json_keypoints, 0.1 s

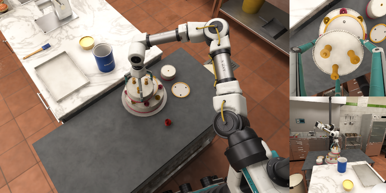R 262 -664 184, 0 0 -100, -78 62 0, 150, tips 0 -80 200, 70 41 200, -71 42 200. Base. Camera 398 22 1258, -12 -50 -86, -96 28 -3
{"arm": {"points": [262.0, -663.6, 303.9, 328.8, -716.3, 184.0, 195.5, -611.1, 183.7], "thumb": [0.0, -80.1, 199.8], "index": [70.3, 41.4, 200.3], "middle": [-70.9, 41.5, 200.3]}, "base": [0.0, 0.0, 0.000]}

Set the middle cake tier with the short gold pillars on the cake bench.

{"arm": {"points": [303.2, -609.8, 304.5, 364.1, -657.7, 184.5, 242.5, -561.9, 184.4], "thumb": [0.0, -54.5, 202.6], "index": [36.0, 21.1, 203.0], "middle": [-36.1, 20.2, 203.2]}, "base": [0.2, -0.1, 0.000]}
